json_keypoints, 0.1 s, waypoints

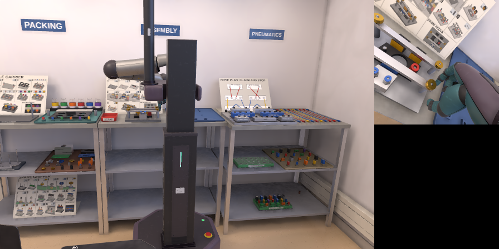R 406 77 86, 0 0 -100, 100 0 0, 20, tips 16 24 124, 15 75 126, 6 43 74, -10 41 66, -22 39 60. Base. Camera -1489 188 472, 96 -15 -25, -15 -99 3
{"arm": {"points": [405.8, 76.8, 206.2, 385.7, 76.6, 86.2, 425.8, 76.7, 86.2], "thumb": [15.8, 23.9, 124.3], "index": [14.9, 74.6, 125.7], "middle": [6.2, 43.3, 74.3], "ring": [-9.9, 40.6, 65.5], "little": [-21.6, 39.4, 59.7]}, "base": [0.0, 0.0, 0.000]}

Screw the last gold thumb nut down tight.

{"arm": {"points": [437.9, 94.4, 205.9, 418.4, 95.3, 86.0, 456.0, 95.1, 85.8], "thumb": [15.5, 23.6, 124.3], "index": [15.1, 69.8, 125.3], "middle": [6.2, 43.3, 74.4], "ring": [-9.9, 40.5, 64.7], "little": [-21.4, 39.4, 59.8]}, "base": [-0.2, -0.1, 0.001]}
